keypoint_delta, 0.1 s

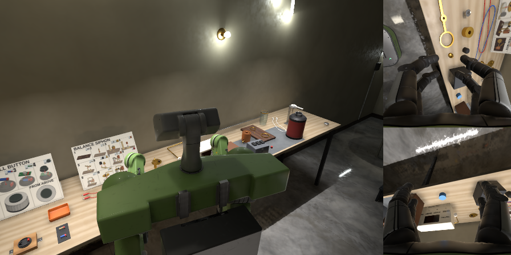R 119 871 1124, -9 97 24, -94 0 -34, 126, tips 18 -74 147, 18 74 147, -18 74 147, -18 -74 147. L -298 860 982, -13 93 35, -31 -37 87, 40, tips 18 32 146, 18 -24 146, -18 -24 146, -18 24 146. Base. Camera 1085, 0 45 89, 100 1 0

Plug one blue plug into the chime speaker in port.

R499500499 L500500500503504491497496509t500492499i500506498m500506498r500494498
